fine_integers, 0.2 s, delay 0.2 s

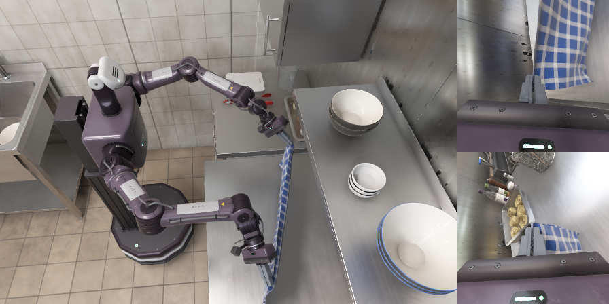R 601 -654 1066, 27 -82 -51, -67 22 -71, 2. L 781 -80 1065, 65 -50 -58, -57 18 -80, 2. Camera 463 -913 2172, 3 59 -81, 100 -8 -2
60073,-65381,106589,11572,-23371,14758,216,78071,-8020,106515,-13495,21510,-12303,246

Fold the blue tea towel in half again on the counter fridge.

54299,-63495,103409,11871,-23175,13946,20,72281,-6035,103265,-14097,22118,-11666,564
